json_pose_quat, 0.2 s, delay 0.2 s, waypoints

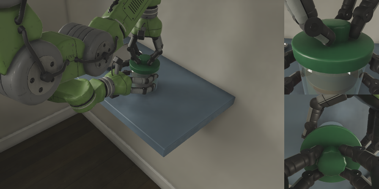R 541 -48 975, 1 0 -100, -56 83 0, 20, tips 19 -18 146, 18 18 146, -18 16 146, -18 -17 146. L 529 -48 916, 98 3 -19, 3 -100 0, 89, tips 19 53 147, 18 -52 147, -18 -51 146, -18 52 147. Base. Camera -22 -571 1446, 57 53 -63, 71 -71 4
{"right": {"position": [0.541, -0.048, 0.975], "rotation": [0.003, -0.292, 0.957, 0.000], "gripper": 0.020, "thumb": [0.019, -0.018, 0.146], "index": [0.018, 0.018, 0.146], "middle": [-0.018, 0.016, 0.146], "ring": [-0.018, -0.017, 0.146]}, "left": {"position": [0.529, -0.048, 0.916], "rotation": [0.010, -0.771, -0.013, -0.637], "gripper": 0.089, "thumb": [0.019, 0.053, 0.147], "index": [0.018, -0.052, 0.147], "middle": [-0.018, -0.051, 0.146], "ring": [-0.018, 0.052, 0.147]}, "base": [0.000, 0.000, 0.000]}

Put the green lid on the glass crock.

{"right": {"position": [0.540, -0.047, 0.974], "rotation": [-0.001, 0.129, 0.992, 0.002], "gripper": 0.006, "thumb": [0.018, -0.004, 0.140], "index": [0.019, -0.004, 0.136], "middle": [-0.017, -0.005, 0.137], "ring": [-0.017, 0.006, 0.136]}, "left": {"position": [0.530, -0.048, 0.916], "rotation": [0.011, -0.774, -0.014, -0.633], "gripper": 0.075, "thumb": [0.019, 0.037, 0.147], "index": [0.018, -0.025, 0.145], "middle": [-0.018, -0.025, 0.145], "ring": [-0.018, 0.026, 0.145]}}
